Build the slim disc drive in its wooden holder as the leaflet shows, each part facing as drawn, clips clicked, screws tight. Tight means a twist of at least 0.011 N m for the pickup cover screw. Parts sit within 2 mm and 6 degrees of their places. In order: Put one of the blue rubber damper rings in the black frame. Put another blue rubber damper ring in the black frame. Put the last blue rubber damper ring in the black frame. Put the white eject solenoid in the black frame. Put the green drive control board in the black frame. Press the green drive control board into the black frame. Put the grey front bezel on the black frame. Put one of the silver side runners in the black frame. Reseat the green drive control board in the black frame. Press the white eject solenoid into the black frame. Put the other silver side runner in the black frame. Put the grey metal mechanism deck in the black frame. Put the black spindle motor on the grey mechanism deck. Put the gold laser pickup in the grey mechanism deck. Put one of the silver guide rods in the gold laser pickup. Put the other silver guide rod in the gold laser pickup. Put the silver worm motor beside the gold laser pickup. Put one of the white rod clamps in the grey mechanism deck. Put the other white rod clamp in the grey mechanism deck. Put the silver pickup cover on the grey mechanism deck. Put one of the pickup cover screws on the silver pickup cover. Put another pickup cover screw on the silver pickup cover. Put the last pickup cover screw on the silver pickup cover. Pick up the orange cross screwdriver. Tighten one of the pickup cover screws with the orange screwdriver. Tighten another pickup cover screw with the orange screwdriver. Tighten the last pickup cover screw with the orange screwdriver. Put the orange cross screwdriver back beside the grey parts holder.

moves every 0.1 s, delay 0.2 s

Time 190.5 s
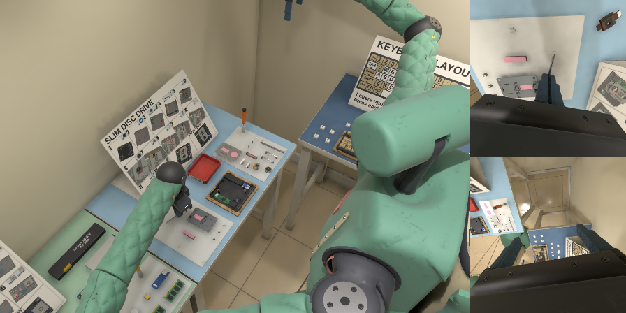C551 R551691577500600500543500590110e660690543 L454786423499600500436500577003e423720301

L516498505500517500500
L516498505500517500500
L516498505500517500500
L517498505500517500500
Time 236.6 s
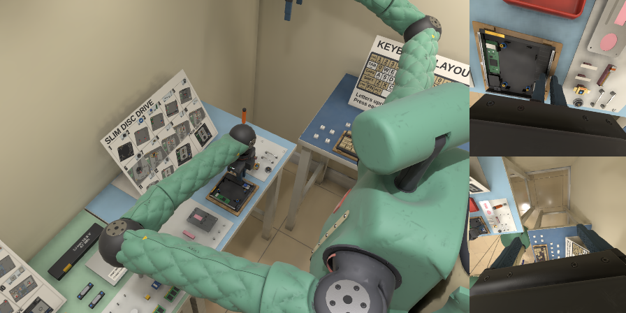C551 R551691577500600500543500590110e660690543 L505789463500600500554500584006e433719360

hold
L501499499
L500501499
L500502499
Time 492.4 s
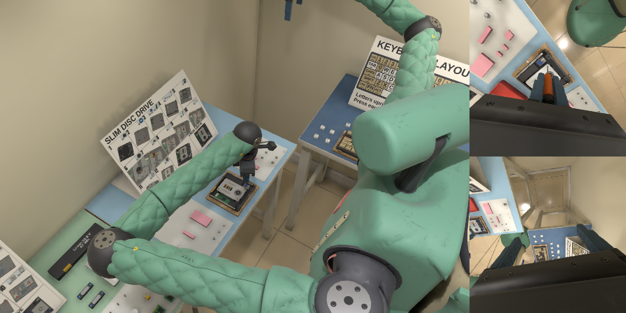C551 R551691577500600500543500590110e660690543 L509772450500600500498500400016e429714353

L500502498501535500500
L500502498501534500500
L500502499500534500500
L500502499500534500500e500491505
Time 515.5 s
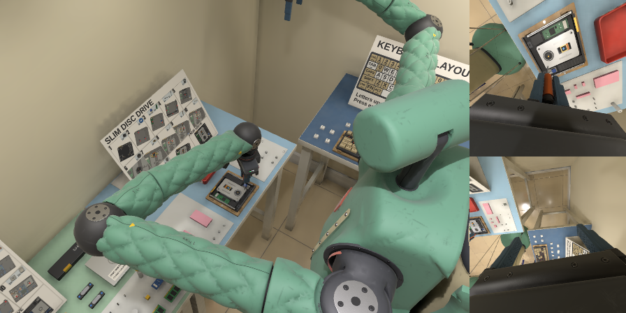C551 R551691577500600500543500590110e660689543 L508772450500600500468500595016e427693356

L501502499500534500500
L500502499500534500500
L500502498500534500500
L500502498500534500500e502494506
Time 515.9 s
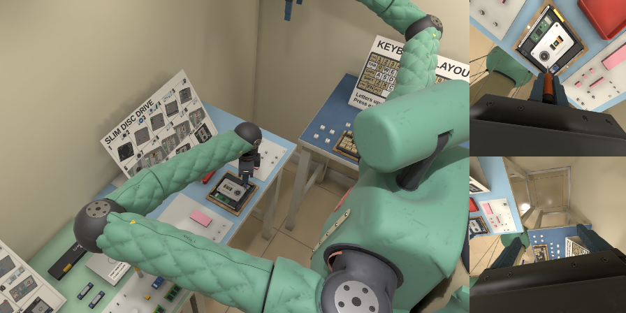C551 R551691577500600500543500590110e660689543 L509772450500600500515500599016e427690357

L500502498500535500500
L501502498499534501500
L501502498500532501500
L501502498500521500500
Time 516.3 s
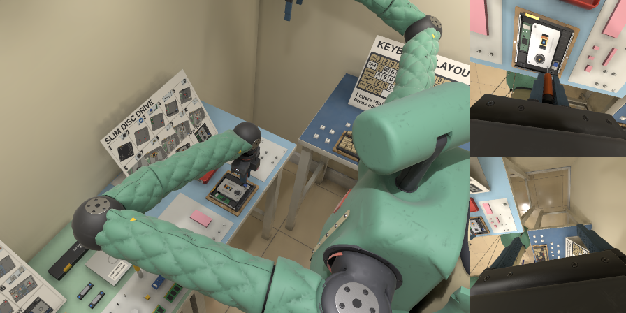C551 R551691577500600500543500590110e660690543 L508772450500600501560499580016e428687357

L500502498
hold
hold
L501502498499514501500
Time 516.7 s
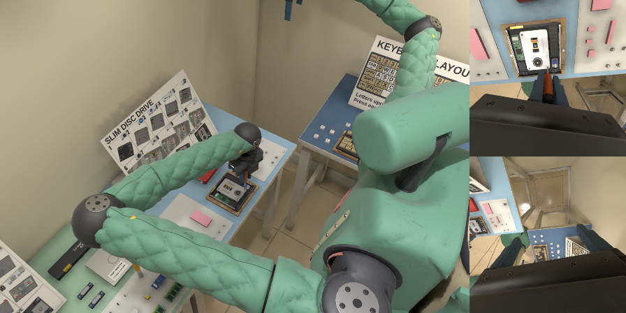C551 R551691577500600500543500590110e660690543 L508772450500600501578499563016e428686357

L501502498499527501500
L501502498499534500500
L500502498500536500500
L500502498500536500500
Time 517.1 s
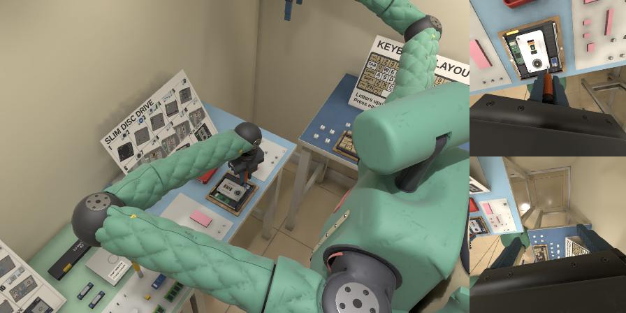C551 R551691577500600500543500590110e660690543 L509772450500600500591500542016e428685358

L500502498500536500500
L500502499499537501500
L501502499499537501500
L501502499500535501500e503496507
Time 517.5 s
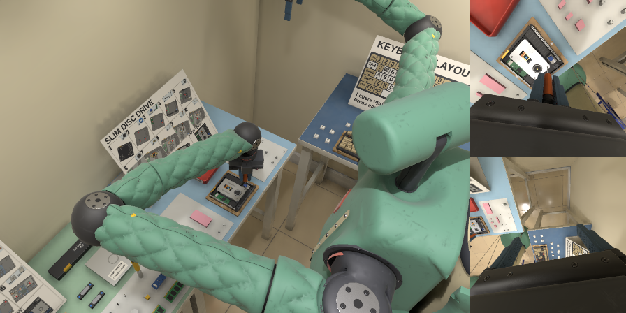C551 R551691577500600500543500590110e660690543 L509772450501600501600500491016e428684358

L500502499500533500500
L500502499500521500500
hold
hold
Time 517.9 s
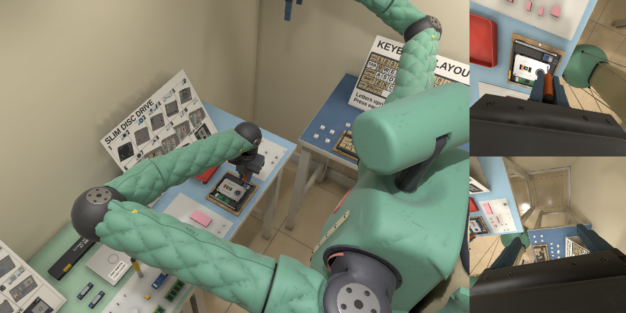C551 R551691577500600500543500590110e660690543 L509772450500600500585499447016e429681359

L500499498
L500496498
L500496499500495500500
L500496499500487500500
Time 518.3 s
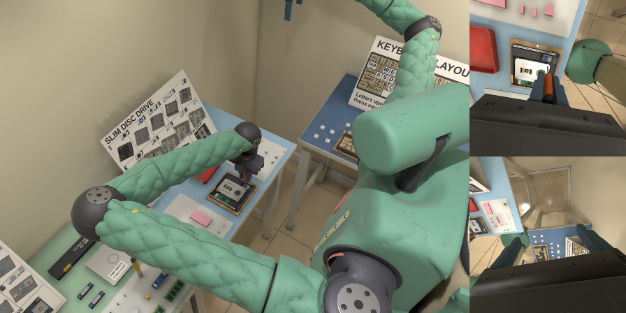C551 R551691577500600500543500590110e660690543 L509772450500600500583500445016e428681359

L501498498500471500500
L501498498500458500500
L501499499500451500500
L501499499500450500500e501507503
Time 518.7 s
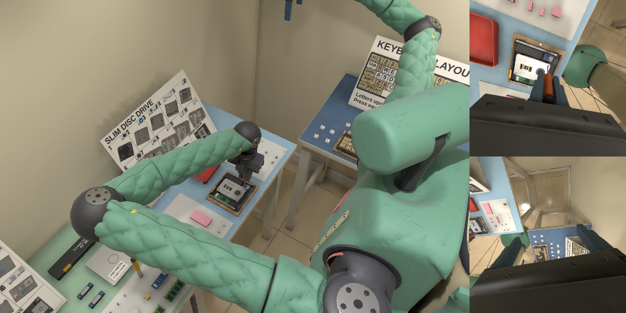C551 R551691577500600500543500590110e660690543 L509772450500600500596500471016e428682358

L501499499500449500500e501507503
L500498499500449500500e500507501
L500498498500450500500
L500499498500450500500
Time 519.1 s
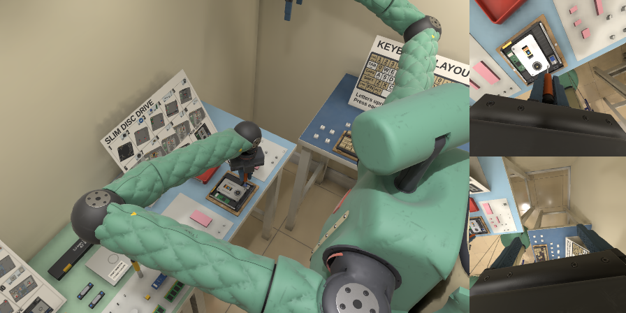C551 R551691577500600500543500590110e660690543 L509772450500600500591500542016e428684358

L501498498500449500500
L501499499500450500500
L501499499500450500500
L501499499500450501500
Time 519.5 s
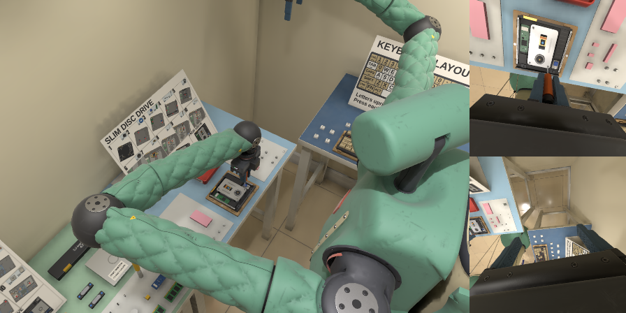C551 R551691577500600500543500590110e660690543 L508771450500600500539500592016e428687357

L501499499500449501500
L501499499501450500500
L500499498501450500500e500508500
L500499498500453500500
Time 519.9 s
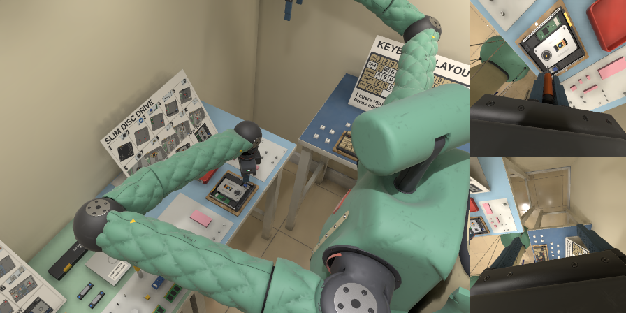C551 R551691577500600500543500590110e660690543 L509772450500600500467500594016e427691356

L500499499500464500500
L501500499500478500500
L501499499500490500500
L501500499
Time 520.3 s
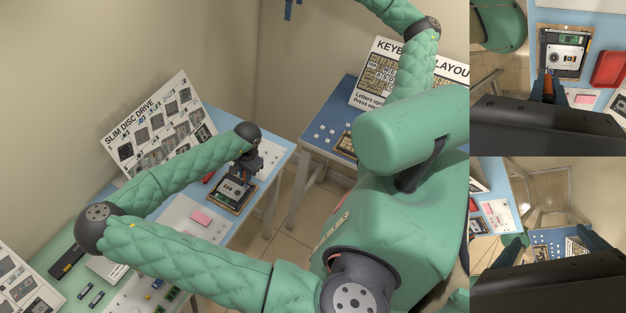C551 R551691577500600500543500590110e660690543 L508772450500600500420500560016e427693356

L501501499
L501501499
L501500498
hold
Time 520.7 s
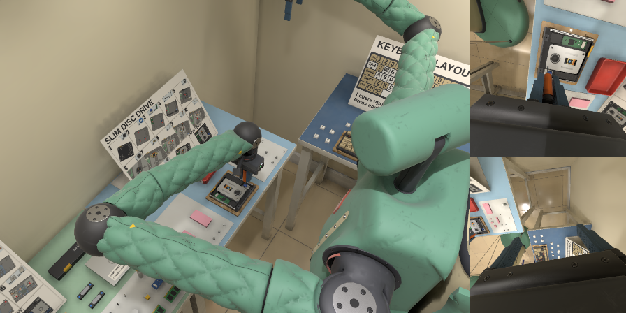C551 R551691577500600500543500590110e660690543 L509772450500600500417500556016e427694356

hold
L501501499500504500500
L501502499500509500500
L501502499500517500500
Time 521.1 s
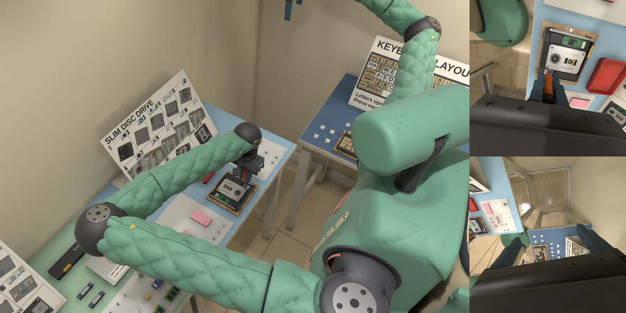C551 R551691577500600500543500590110e660690543 L509772450500600500417500556016e427694356

L500502499500525500500
L500502498500529500500
L500502498500529500500
L500501498500530500500
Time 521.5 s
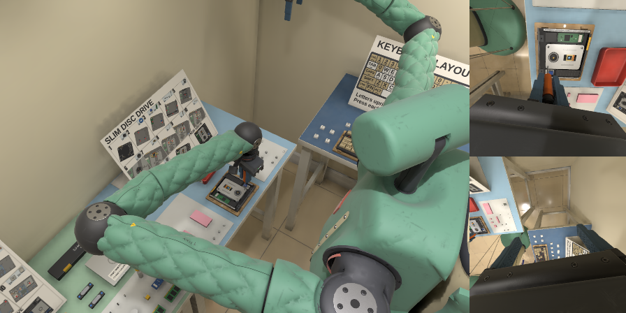C551 R551691577500600500543500590110e660690543 L509772450500600500435500576016e427692356

L500501499500528500500
L500501499500518500500
hold
hold
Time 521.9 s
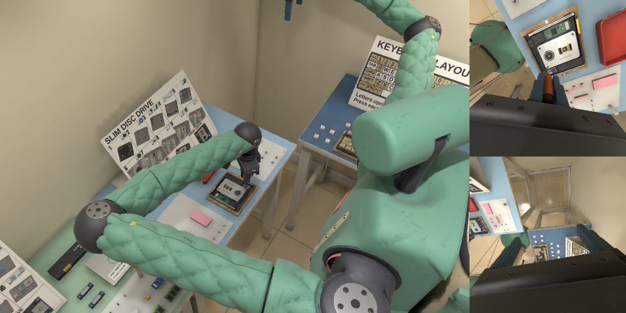C551 R551691577500600500543500590110e660690543 L509772450500600500470500595016e427691357

L500501498500510500500
L501501498500520500500
L501502498500525500500
L501502499500525500500e502497506
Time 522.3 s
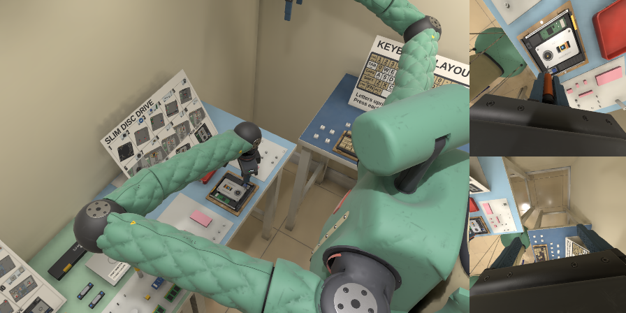C551 R551691577500600500543500590110e660690543 L509772450500600500480500598016e427690357

L500502499500525500500
L500502499500523500500
L500502498500515500500
hold
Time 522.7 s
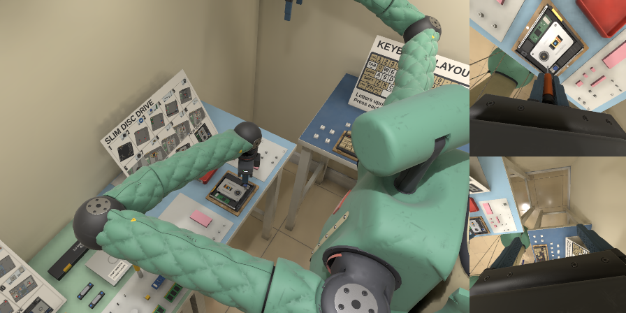C551 R551691577500600500543500590110e660690543 L509772450500600500515500599016e428688357

hold
L500502499500513500500
L500502499500525500500
L500502498500530500500
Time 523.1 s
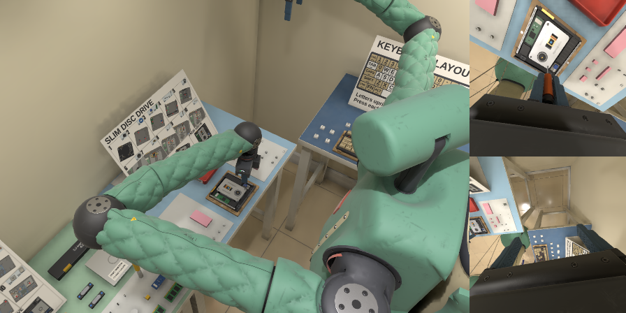C551 R551691577500600500543500590110e660690543 L509772450500600500525500597016e428688358

L500502498501531500500
L500502498500531500500
L500502498500531500500
L500502498500531500500
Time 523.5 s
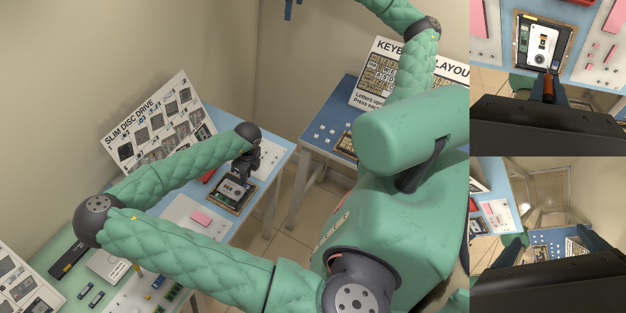C551 R551691577500600500543500590110e660690543 L509772450500600500562500578016e428687358

L500502498500529500500e502496505
L500502498500519500500e502497505
Le502503504
hold
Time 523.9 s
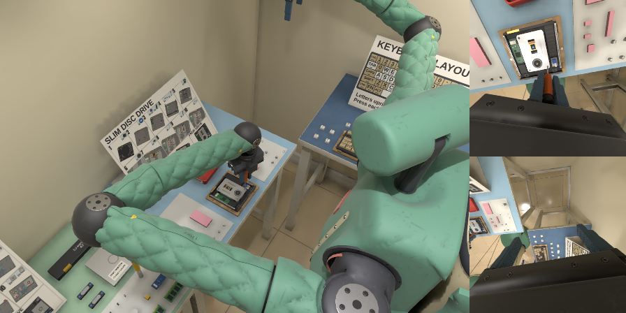C551 R551691577500600500543500590110e660690543 L509772450500600500588500547016e428684358

hold
L500502499500513500500
L500502498500524501500
L501502498500529501500
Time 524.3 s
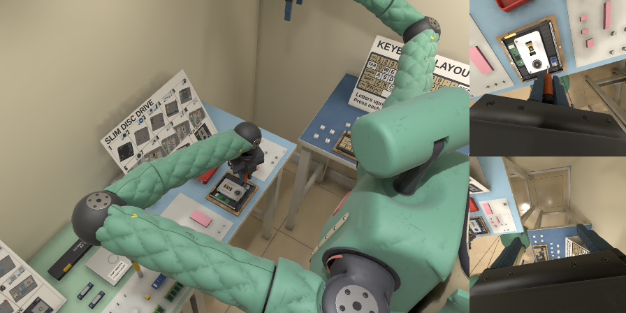C551 R551691577500600500543500590110e659691543 L509772450500600500590500544016e428684358

L500502498500530500500
L500502499500530500500
L500502499500530500500
L500502498500530500500
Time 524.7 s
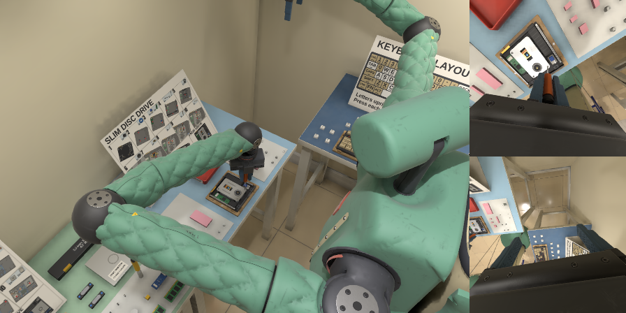C551 R551691577500600500543500590110e660691543 L509772450500600500600500504016e428684358

L500501498500530500500
L500501498500529500500e502497505
L500501498500526500500e502497505
L500501499500517501500e502501505
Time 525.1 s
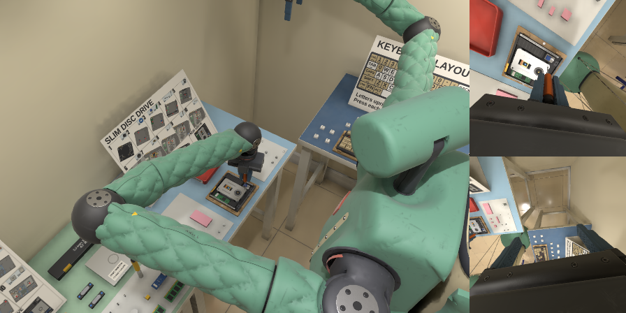C551 R551691577500600500543500590110e660691543 L509772450500600500593500463015e428682359

L500501498500508501500e502503504
hold
hold
L500500498500498500500
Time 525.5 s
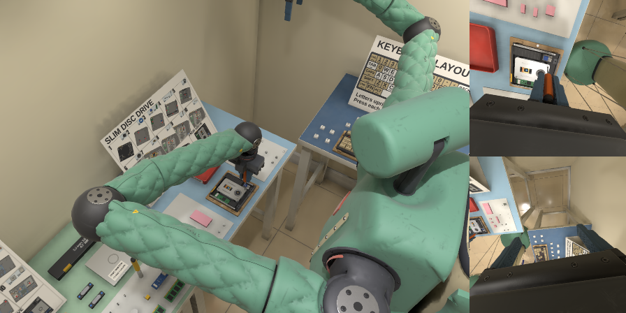C551 R551691577500600500543500590110e659691544 L509772450500600500585500447015e429681359

L500498498500495500500
L500494498500494501500
L500490498500492501500
L498490496500488500500
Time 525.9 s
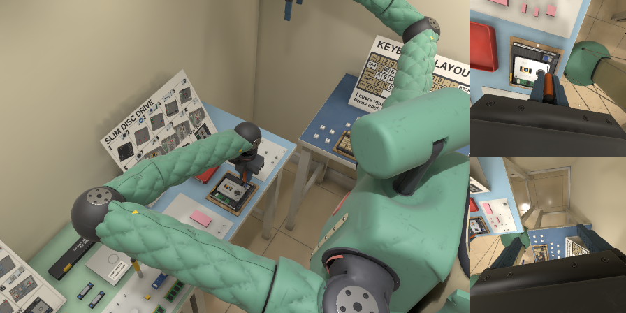C551 R551691577500600500543500590110e659691543 L509772450501600500587500450015e429681358

L496494493500484500500
L493497488500481500500
L492498484500480500500
L490499482500481500500
